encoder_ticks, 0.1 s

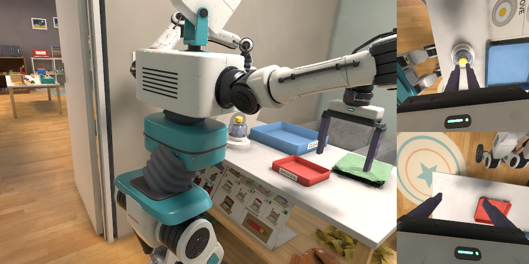R joints 24 111 -22 125 -72 83 -146, 300 -420 163, 0 0 -100, 14 99 0, 128. L joints 131 18 -125 90 -49 74 139, 470 91 213, 0 0 -100, 100 -8 0, 19. Torso joints 330. Base. Camera -518 -610 460, 68 66 -32, 71 -70 5
2325,3307,1800,3474,1228,2987,389,128,3536,2248,622,3068,1486,2889,3629,19,330,0,0,2048

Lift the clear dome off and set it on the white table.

2325,3307,1800,3474,1228,2987,389,128,3497,2265,665,3071,1440,2909,3404,48,330,0,0,2048
